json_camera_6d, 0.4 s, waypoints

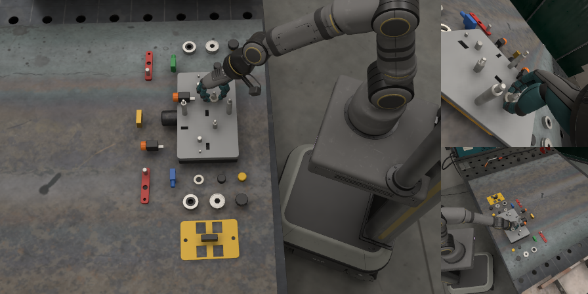R -17 -132 1335, 0 43 90, -100 3 -2, 20, tips 13 23 104, 20 55 105, 6 55 105. Base. Camera 1215, 1 -42 -91
{"arm": {"position": [-0.017, -0.132, 1.335], "rotation": [0.038, 0.903, -0.427, -0.999, 0.033, -0.018], "gripper": 0.020, "thumb": [0.013, 0.023, 0.104], "index": [0.020, 0.055, 0.105], "middle": [0.006, 0.055, 0.105]}, "base": [0.000, 0.000, 0.000]}

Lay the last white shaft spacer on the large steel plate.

{"arm": {"position": [-0.017, -0.139, 1.323], "rotation": [0.040, 0.903, -0.427, -0.999, 0.035, -0.019], "gripper": 0.004, "thumb": [0.014, 0.038, 0.100], "index": [0.019, 0.047, 0.103], "middle": [0.005, 0.049, 0.102]}, "base": [0.000, 0.000, 0.000]}
